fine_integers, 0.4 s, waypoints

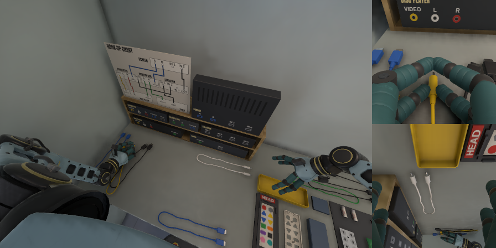R 515 -193 922, -4 50 -87, -100 -8 0, 112, tips 19 -66 131, 19 66 131, -19 66 131, -19 -66 131. L 399 494 828, 93 13 -34, 14 -99 0, 0, tips 19 4 129, 19 -6 130, -19 -12 131, -19 9 130. Base. Head 26 49. Camera 124 35 1521, 59 29 -75, 43 -90 0
51529,-19252,92208,-20131,18562,5430,11170,1857,-6586,13115,1857,6575,13119,-1857,6571,13121,-1857,-6573,13120,39933,49442,82765,-25027,-1728,-17538,0,1872,408,12928,1857,-561,12984,-1857,-1151,13060,-1857,939,13033,0,0,0,4493,8500

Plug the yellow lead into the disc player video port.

51540,-19241,92201,-20127,18551,5409,11170,1858,-6583,13117,1857,6567,13123,-1857,6567,13123,-1857,-6567,13123,39841,49406,83308,-25035,-1728,-17525,0,1871,-1734,11471,1857,2831,10361,-1857,2559,10493,-1857,-2697,10366,-9,-2,1,4482,8497
